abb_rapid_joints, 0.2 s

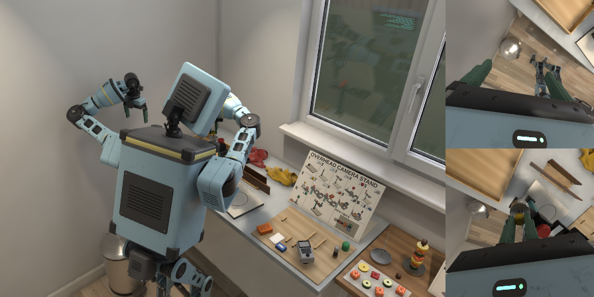R joints 125 -1 -89 68 102 -96 47, 508 56 333, 1 -1 -100, 39 -92 1, 19. L joints 160 82 -106 119 -68 114 -139, 333 420 405, 0 1 -100, 1 -100 -1, 110. Torso joints 449. Base. Camera -996 -820 1370, 73 40 -55, 48 -88 0
T_ROB_R: MoveAbsJ [125.2,-0.7,-89.3,68.2,101.8,-95.8,46.5], vmax, fine, tool0;
T_ROB_R: g_MoveTo 19.4;
T_ROB_L: MoveAbsJ [160.0,81.9,-106.2,118.9,-68.2,114.5,-139.0], vmax, fine, tool0;
T_ROB_L: g_MoveTo 110.0;
Set_torso [449.4];
Set_base [0.0,0.0,0.0];

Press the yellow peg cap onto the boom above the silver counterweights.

T_ROB_R: MoveAbsJ [124.7,-0.5,-89.5,68.7,101.4,-95.4,46.8], vmax, fine, tool0;
T_ROB_R: g_MoveTo 0.1;
Set_base [0.1,0.0,0.0];
